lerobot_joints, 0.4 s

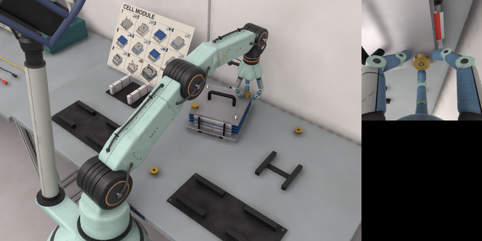R joints 4 45 40 1 84 22, 640 -41 95, 0 0 -100, 90 -43 0, 41, tips 0 -28 146, 25 14 147, -25 14 146. Torso joints 169. Base. Camera -400 -621 991, 56 50 -66, 65 -76 -2
{"j1.pos": 3.8, "j2.pos": 44.6, "j3.pos": 40.4, "j4.pos": 0.8, "j5.pos": 83.7, "j6.pos": 21.5, "grip.pos": 29, "thumb_x.pos": 0.0, "thumb_y.pos": -28.2, "thumb_z.pos": 146.2, "index_x.pos": 25.2, "index_y.pos": 14.5, "index_z.pos": 146.6, "middle_x.pos": -24.8, "middle_y.pos": 14.1, "middle_z.pos": 146.5, "t1.pos": 169.0, "forward.pos": 0.0, "left.pos": 0.0, "turn_left.pos": 0.0}

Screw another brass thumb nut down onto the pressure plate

{"j1.pos": 3.7, "j2.pos": 44.9, "j3.pos": 39.8, "j4.pos": 0.7, "j5.pos": 84.3, "j6.pos": -29.8, "grip.pos": 29, "thumb_x.pos": 0.0, "thumb_y.pos": -28.3, "thumb_z.pos": 146.2, "index_x.pos": 25.7, "index_y.pos": 14.6, "index_z.pos": 145.9, "middle_x.pos": -24.7, "middle_y.pos": 14.0, "middle_z.pos": 146.5, "t1.pos": 169.0, "forward.pos": -0.2, "left.pos": -0.1, "turn_left.pos": 0.0}
